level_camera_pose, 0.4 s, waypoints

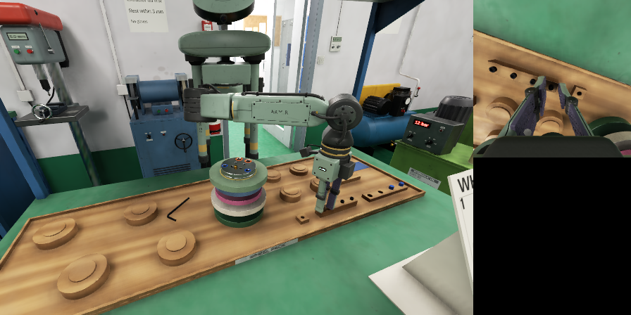R 225 369 451, 0 100 0, -76 0 -65, 22. Base. Camera 418, -1 45 89, 100 1 0
R556592363500600500424500435022 B500500500

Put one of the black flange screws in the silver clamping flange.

R556593363500600500424500435006
